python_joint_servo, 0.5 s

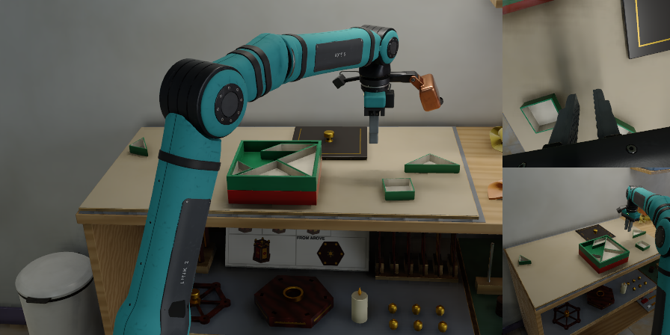R joints 15 19 80 0 80 58, 823 -203 914, 0 1 -100, 96 29 0, 19. Camera -607 -611 1556, 80 42 -43, 43 -90 -6
arm.servo_j([0.262, 0.333, 1.402, 0.006, 1.404, 1.016])
arm.gripper.move(0.019)

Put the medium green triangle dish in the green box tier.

arm.servo_j([0.369, 0.460, 1.243, 0.001, 1.434, 0.910])
arm.gripper.move(0.018)
